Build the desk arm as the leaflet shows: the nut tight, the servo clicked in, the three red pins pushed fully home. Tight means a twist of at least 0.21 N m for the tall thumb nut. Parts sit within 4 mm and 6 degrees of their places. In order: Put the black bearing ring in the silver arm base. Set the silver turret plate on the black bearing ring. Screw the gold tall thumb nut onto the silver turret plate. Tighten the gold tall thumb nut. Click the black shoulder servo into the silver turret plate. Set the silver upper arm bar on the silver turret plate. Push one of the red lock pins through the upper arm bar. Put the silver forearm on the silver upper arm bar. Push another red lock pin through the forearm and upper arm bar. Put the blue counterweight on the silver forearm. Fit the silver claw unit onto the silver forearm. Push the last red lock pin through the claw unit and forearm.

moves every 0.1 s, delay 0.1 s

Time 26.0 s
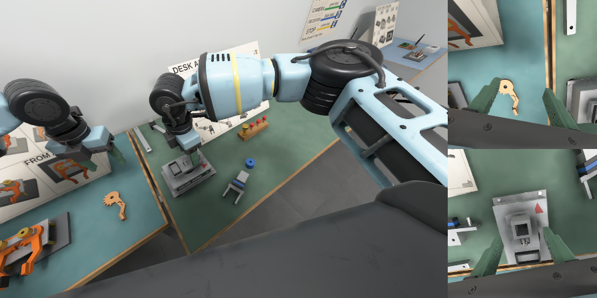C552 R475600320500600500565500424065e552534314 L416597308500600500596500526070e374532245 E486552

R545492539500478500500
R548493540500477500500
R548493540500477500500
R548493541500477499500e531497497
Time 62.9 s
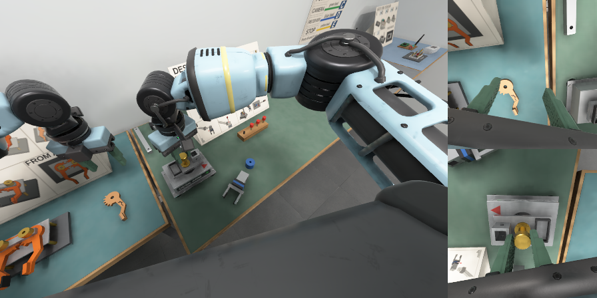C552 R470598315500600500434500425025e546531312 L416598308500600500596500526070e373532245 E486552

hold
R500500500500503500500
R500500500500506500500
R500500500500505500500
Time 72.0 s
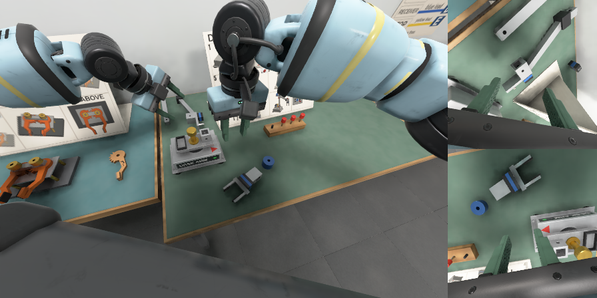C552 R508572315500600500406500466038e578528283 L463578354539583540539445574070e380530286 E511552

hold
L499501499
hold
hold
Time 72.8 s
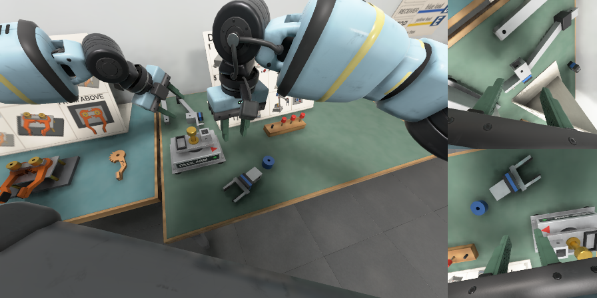C552 R508572315500600500406500466038e578528283 L463578356540582541535445575053e381528286 E511552

L522509543495478477500
L525510550493475472500e523516520
L526509553492474469500e527519521
L527509555491476468500e532522521
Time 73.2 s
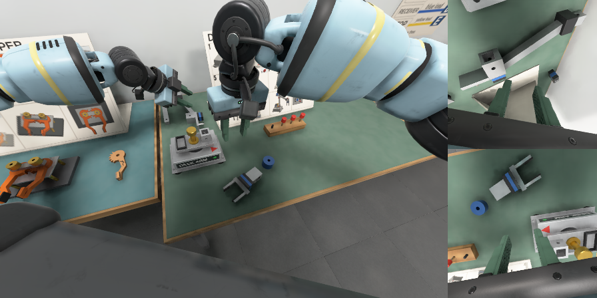C552 R508572315500600500406500466038e578528283 L472582373551570549492447584036e389533294 E511552

L527509554490478467500
L525509550490481470500
L522510543491485475500
L517507532495490483500
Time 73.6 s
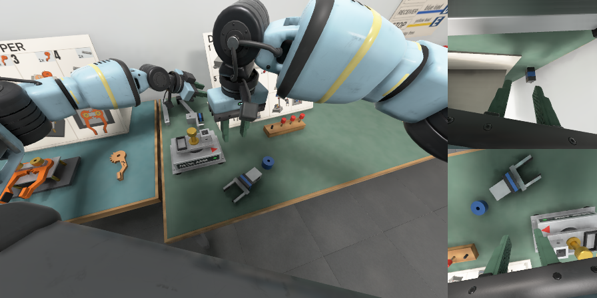C552 R508573315500600500406500466038e578529283 L482586394562554558449471581036e404546303 E511552

L512506521497494490500
L506502511499497495500
L502501503
hold
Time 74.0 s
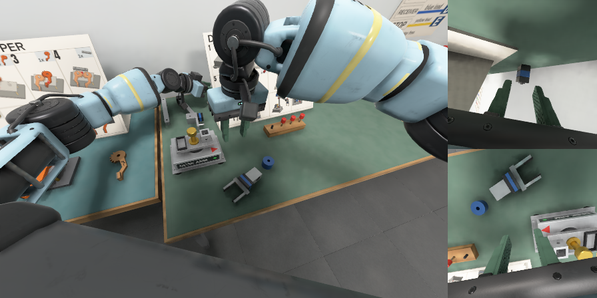C552 R508573315500600500406500466038e578529283 L489590406565544562434491575036e416555306 E511552

hold
L505503505
L511507511
L516510515
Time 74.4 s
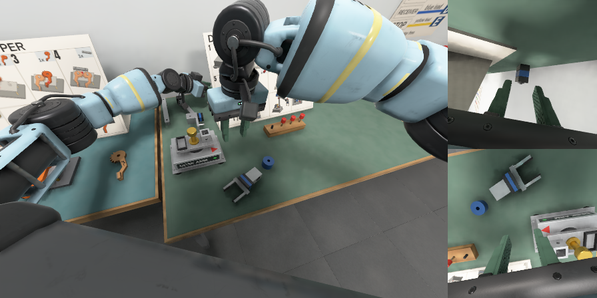C552 R508573315500600500406500466038e578529283 L489590407565544562434491575036e418556306 E511552

L517510517501500499500
L514509513
L509506508
L504503504
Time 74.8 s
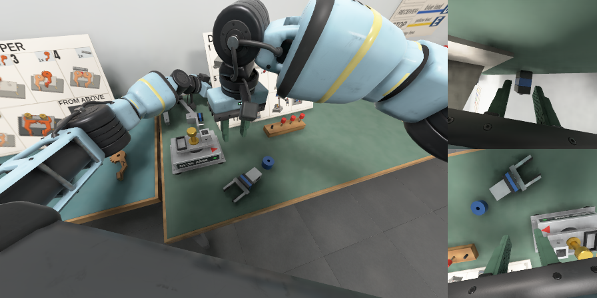C552 R508573315500600500406500466038e578529283 L496594413566543562435491575036e434560307 E511552

hold
hold
hold
L500500500500500500464
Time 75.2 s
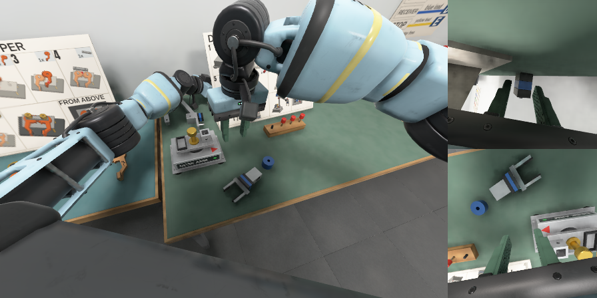C552 R508573315500600500406500466038e578529283 L497595414565543562434491575036e438560307 E511552

hold
hold
hold
L499496499
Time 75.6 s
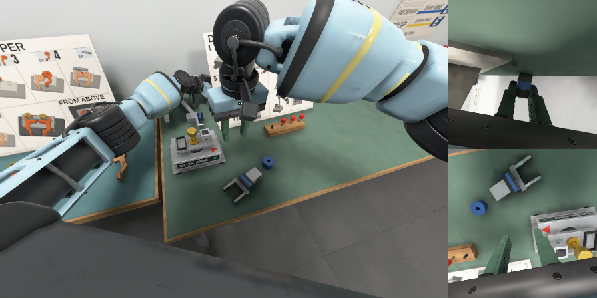C552 R508573315500600500406500466038e578529283 L497595414565543562434491575019e438560307 E511552

L497490497
L490484491500502500500
L481482481500505500500
L471481470499507500500e437489493
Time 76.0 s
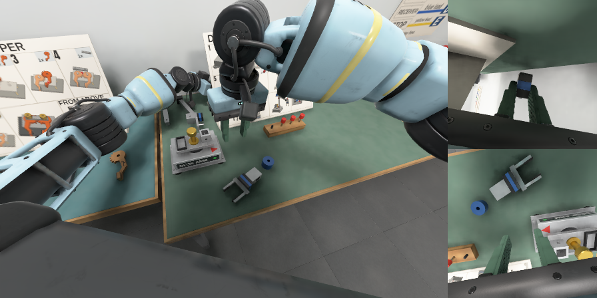C552 R508573315500600500406500466038e578529283 L494591412566543561436491576019e431559307 E511552

L465482460498510500500
L463483452498512500500
L465481449499513500500
L470479446499513500500
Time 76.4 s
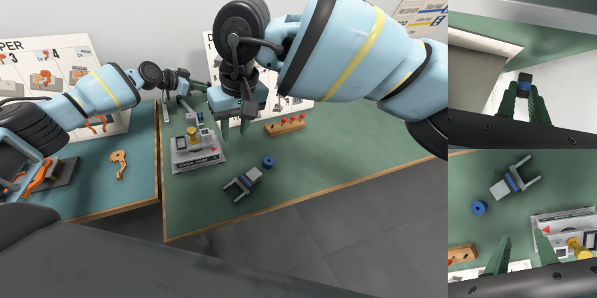C552 R508572315500600500406500466038e578528283 L481583396573544552445492583019e403554301 E511552

L475477444499514500500e454491470
L480476442499514500500e460488471
L484474440499514499500e466490472
L490475438499515499500e470493471
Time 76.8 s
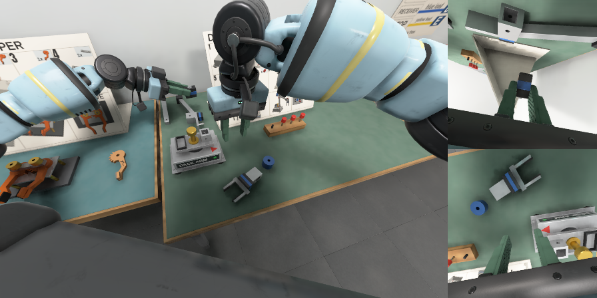C552 R508572315500600500406500466038e578528283 L469572369582545535464493593019e382551288 E511552

L495476437499515499500e474492472
L500479437499514499500e478492474
L504482436499513499500e480492474
L509489436499510499500
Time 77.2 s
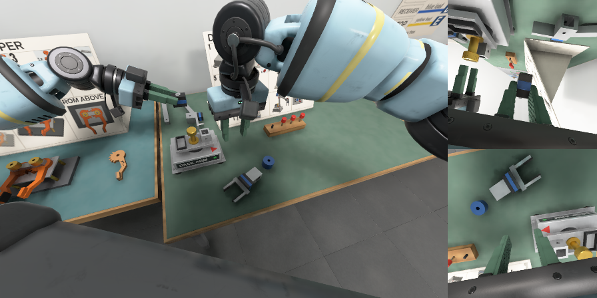C552 R508572315500600500406500466038e578528283 L467564345587545519481495598019e370547276 E511552

L512497437500506499500
L515507440500503499500
L517517444
L517528449
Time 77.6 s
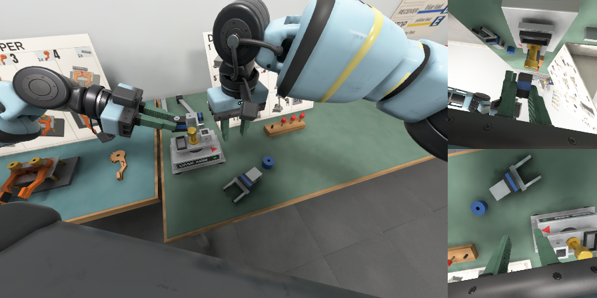C552 R508572315500600500406500466038e578529283 L474564315589544511490495599019e363545265 E511552

L516536456
L513540466
L509541476
L506537486
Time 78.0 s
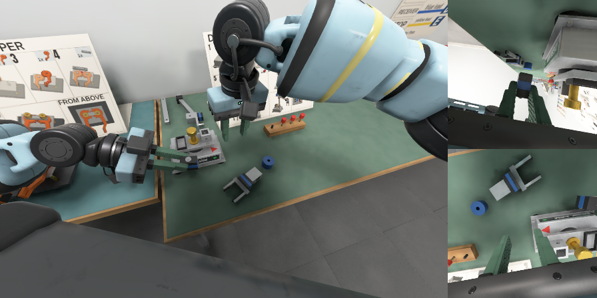C552 R508572315500600500406500466038e578529283 L480580298590543510491495599019e361547260 E511552

L503528494
L500517499
hold
hold
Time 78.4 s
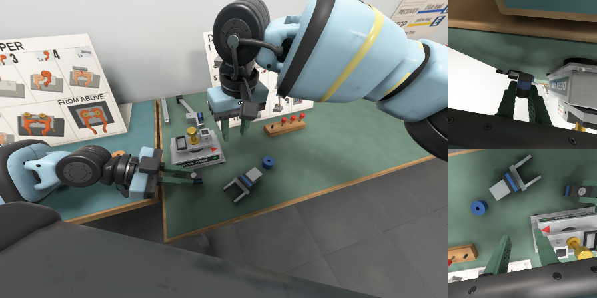C552 R508572315500600500406500466038e578529283 L481590295590543510491495599019e362551261 E511552

L500500500
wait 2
L500501499499500500500
L501503499497500499500
L501505498496500499500
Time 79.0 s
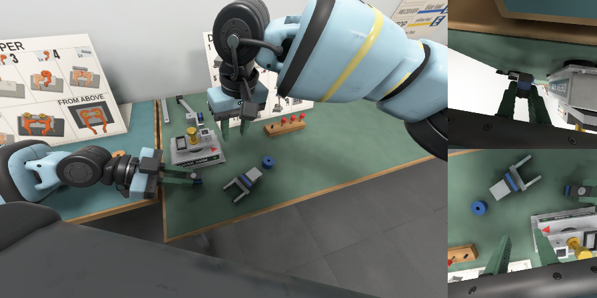C552 R508572315500600500406500466038e578529283 L481591295590543510491497600019e362551261 E511552

L501505499497500499500
L500505500
L500505500
L500505499
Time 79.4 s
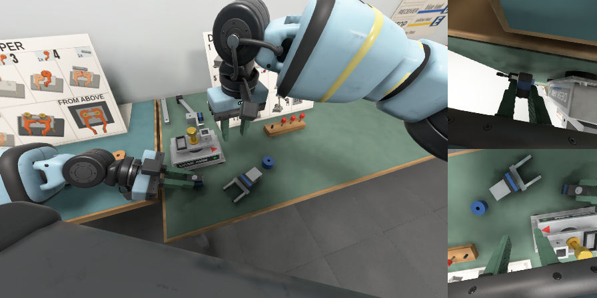C552 R508572315500600500406500466038e578529283 L481593295590543508491500600019e362552262 E511552

L500505500
L500504500e501497503
L500504500e500498502
L500500500e500502499
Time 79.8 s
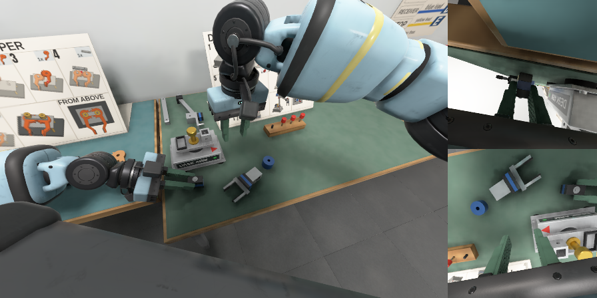C552 R508572315500600500406500466038e578528283 L481595295590542508491500600019e363552262 E511552

hold
hold
hold
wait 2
L500500500500500500539
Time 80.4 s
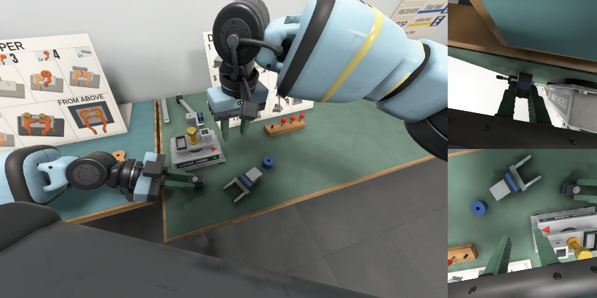C552 R508572315500600500406500466038e578529283 L481595295590543508491500600019e363553262 E511552

hold
hold
hold
hold
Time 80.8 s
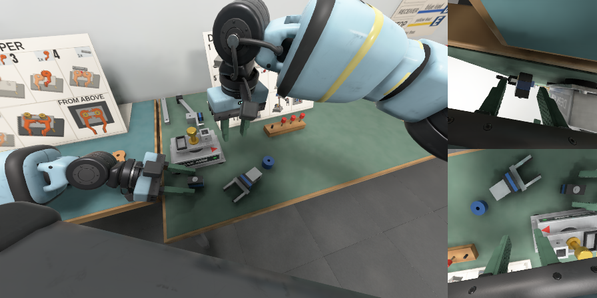C552 R508572315500600500406500466038e578529283 L481595295590543508491500600057e363553262 E511552

hold
L498499500
L494497500
L489495499501500501500
